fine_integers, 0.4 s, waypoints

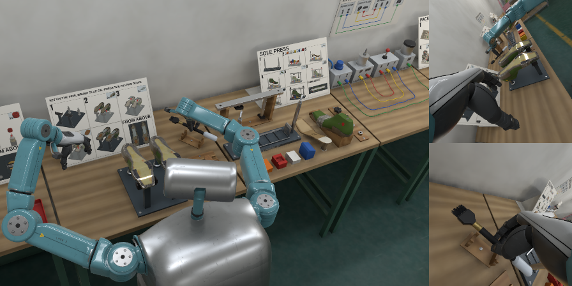R 700 -277 95, 0 0 -100, 58 -82 0, 8, tips 16 34 124, 22 57 125, 5 58 126. L 515 259 292, 0 0 -100, -42 91 0, 85, tips 15 3 125, 21 -97 125, 4 -97 125. Base. Camera -572 400 1433, 60 -38 -70, -45 -89 9
69976,-27668,9457,29933,9515,17,848,1571,3401,12411,2246,5721,12490,497,5778,12579,51482,25935,29231,6727,-30671,-37,8524,1535,305,12457,2077,-9690,12537,356,-9747,12518,0,0,0

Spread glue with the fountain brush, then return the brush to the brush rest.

69514,-27081,13465,29808,10147,-100,0,1840,6130,11263,2029,4007,11812,499,4576,11983,51457,25951,29244,6731,-30674,-31,8526,1527,307,12454,2070,-9670,12541,363,-9761,12504,-7,-1,0
